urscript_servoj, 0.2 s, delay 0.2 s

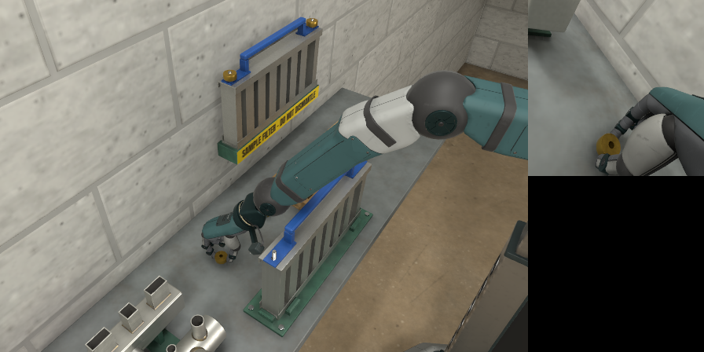R joints 71 76 66 1 0, 301 -657 19, 0 0 -100, 33 -95 0, 11, tips 15 28 124, 15 66 125, 6 44 66. Torso joints 803. Base. Camera 769 -213 844, -61 -42 -67, -58 82 0
servoj([1.2400, 1.3212, 1.1567, 0.0190, -0.0029])
rq_move(225)
set_thumb([0.015, 0.028, 0.124])
set_index([0.015, 0.066, 0.125])
set_middle([0.006, 0.044, 0.066])
set_torso([0.803])
set_base([0.000, 0.000, 0.0000])

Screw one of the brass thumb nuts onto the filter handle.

servoj([1.2442, 1.1858, 1.2855, 0.0256, 0.0008])
rq_move(255)
set_thumb([0.016, 0.041, 0.121])
set_index([0.017, 0.053, 0.121])
set_middle([0.006, 0.044, 0.063])
set_base([0.000, 0.000, 0.0003])
